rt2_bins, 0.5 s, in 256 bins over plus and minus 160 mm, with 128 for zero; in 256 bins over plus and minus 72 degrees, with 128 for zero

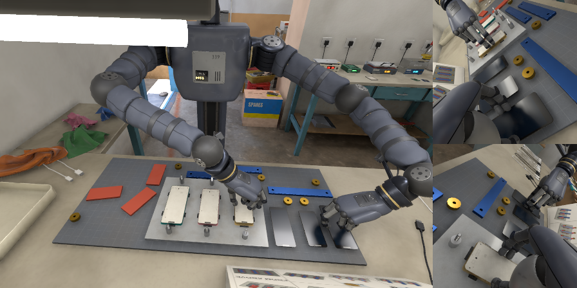R 525 133 46, 0 0 -100, 4 100 0, 36, tips 15 22 124, 23 71 125, 6 74 125, -10 43 56, -22 42 51. L 564 392 31, 0 0 -100, 1 100 0, 40, tips 15 -20 124, 23 -73 125, 6 -76 125, -10 -43 56, -22 -42 51. Base. Camera 899 58 533, -80 -2 -60, -4 100 2

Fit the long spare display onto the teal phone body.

0 128 128 125 128 128 128 161 128 121 129 128 133 128 128 132 129 128 126 131 128 127 130 128 128 128 128 128 128 189 128 128 128 128 128 128 128 128 128 128 128 128 128 128 128 128 128 128
